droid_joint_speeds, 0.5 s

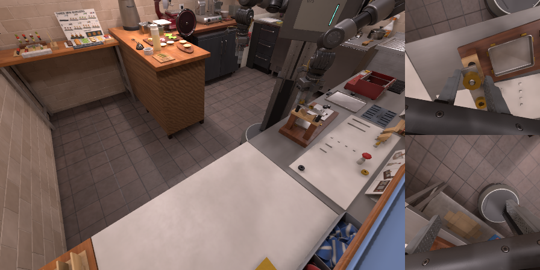R joints 120 51 -124 125 -71 10 -135, 431 -351 1186, 0 0 -100, -91 -42 0, 110. L joints 104 -4 -134 76 -48 23 -153, 580 55 1084, 0 0 -100, -56 83 0, 39. Torso joints 938. Base. Camera 1477 -88 1580, -64 -30 -71, -44 90 0

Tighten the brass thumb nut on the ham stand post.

[0.00, 0.00, 0.00, 0.00, 0.00, 0.00, 0.00, 0.00, -0.07, 0.05, 0.17, -0.05, -0.19, -0.08, 0.70, 0.67, 0.000, 0.000, 0.000, 0.000]
